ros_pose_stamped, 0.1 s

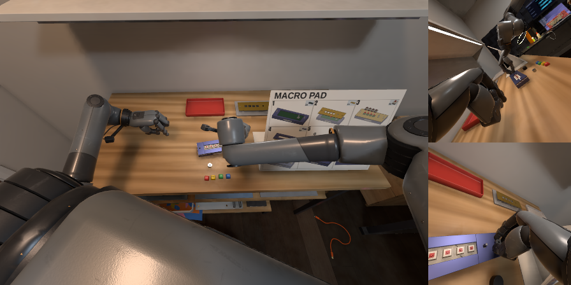R 500 91 41, 0 0 -100, 99 -13 1, 7, tips 17 35 123, 25 59 125, 6 58 124, -13 40 65. L 420 359 66, 25 -47 -85, -40 75 -53, 0, tips 23 -44 81, 23 -47 124, 6 -44 75, -13 -41 67. Head 22 56. Camera 116 27 595, 52 21 -83, 37 -93 0
right_pose: {position: {x: 0.5004, y: 0.0910, z: 0.0409}, orientation: {x: 0.752, y: 0.659, z: 0.000, w: 0.003}}
right_gripper: {position: 0.0069}
right_thumb: {thumb_x: 0.0172, thumb_y: 0.0351, thumb_z: 0.1231}
right_index: {index_x: 0.0246, index_y: 0.0593, index_z: 0.1249}
right_middle: {middle_x: 0.0056, middle_y: 0.0577, middle_z: 0.1237}
right_ring: {ring_x: -0.0131, ring_y: 0.0401, ring_z: 0.0647}
left_pose: {position: {x: 0.4196, y: 0.3592, z: 0.0659}, orientation: {x: -0.235, y: 0.932, z: -0.268, w: 0.067}}
left_gripper: {position: 0.0000}
left_thumb: {thumb_x: 0.0232, thumb_y: -0.0441, thumb_z: 0.0806}
left_index: {index_x: 0.0235, index_y: -0.0469, index_z: 0.1237}
left_middle: {middle_x: 0.0056, middle_y: -0.0440, middle_z: 0.0746}
left_ring: {ring_x: -0.0131, ring_y: -0.0406, ring_z: 0.0669}
head: {pan: 0.382, tilt: 0.978}

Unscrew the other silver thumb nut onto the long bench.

right_pose: {position: {x: 0.4999, y: 0.0901, z: 0.0398}, orientation: {x: 0.679, y: 0.734, z: 0.002, w: -0.001}}
right_gripper: {position: 0.0000}
right_thumb: {thumb_x: 0.0172, thumb_y: 0.0443, thumb_z: 0.1207}
right_index: {index_x: 0.0236, index_y: 0.0513, index_z: 0.1229}
right_middle: {middle_x: 0.0056, middle_y: 0.0537, middle_z: 0.1227}
right_ring: {ring_x: -0.0131, ring_y: 0.0401, ring_z: 0.0617}
left_pose: {position: {x: 0.4198, y: 0.3590, z: 0.0660}, orientation: {x: -0.236, y: 0.932, z: -0.267, w: 0.068}}
left_thumb: {thumb_x: 0.0234, thumb_y: -0.0438, thumb_z: 0.0806}
left_index: {index_x: 0.0237, index_y: -0.0463, index_z: 0.1235}
left_middle: {middle_x: 0.0056, middle_y: -0.0436, middle_z: 0.0752}
left_ring: {ring_x: -0.0132, ring_y: -0.0406, ring_z: 0.0668}
